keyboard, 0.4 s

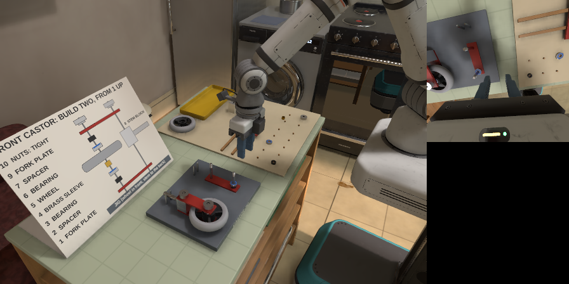R 88 540 700, 0 100 0, 59 0 81, 34. Camera 1453, 0 59 81, 100 1 0

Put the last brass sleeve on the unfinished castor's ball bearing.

> d43 f11 w85 e7 x7
